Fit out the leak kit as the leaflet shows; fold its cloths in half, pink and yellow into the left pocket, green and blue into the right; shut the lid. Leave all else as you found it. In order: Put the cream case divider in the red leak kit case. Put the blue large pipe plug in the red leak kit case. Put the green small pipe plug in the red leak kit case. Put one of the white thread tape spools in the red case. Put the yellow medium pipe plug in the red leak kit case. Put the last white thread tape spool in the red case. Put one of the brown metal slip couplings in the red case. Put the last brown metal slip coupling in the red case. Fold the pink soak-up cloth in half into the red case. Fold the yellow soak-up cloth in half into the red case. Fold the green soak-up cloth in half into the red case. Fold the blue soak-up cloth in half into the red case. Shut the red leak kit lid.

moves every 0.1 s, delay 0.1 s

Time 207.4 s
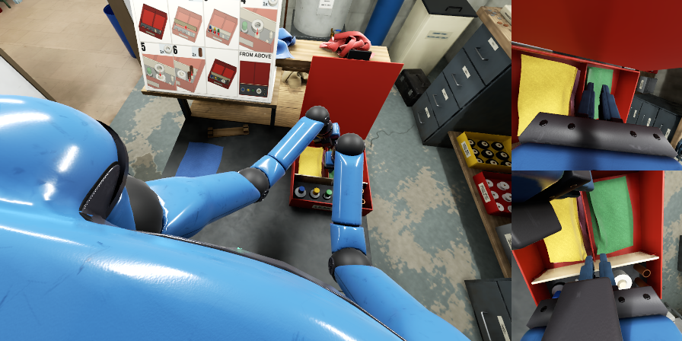C560 R576677350515596522598488485014e559643261 L581677381550585518587452486014e498631311 E526560

hold
hold
hold
R496495491499496500500 L492495492500496501500
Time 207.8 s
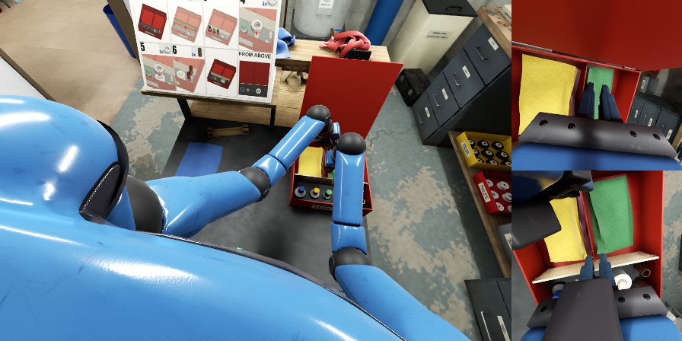C561 R576677350514596522598489485014e560643261 L581677381549585517587453486014e499630311 E526560

R491492482499491500536 L482492485499492503536
R488491478498488499500 L477491481498489504500
R488491478498487498500 L475491481497488504500
R489493481498487498500 L472494481497487504500
